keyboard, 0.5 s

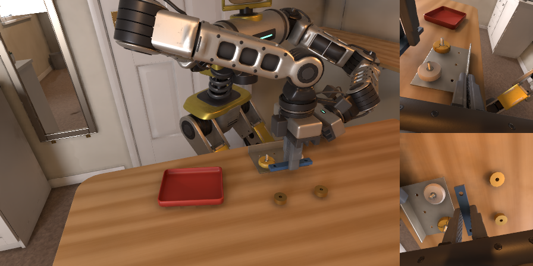R 169 362 464, 0 100 0, 15 0 -99, 15. L 201 387 586, -88 45 -14, -15 0 99, 3. Base. Camera 1189, -5 51 86, 100 9 0

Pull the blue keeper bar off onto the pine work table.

R> d2 f22 s10 x15 L> x2
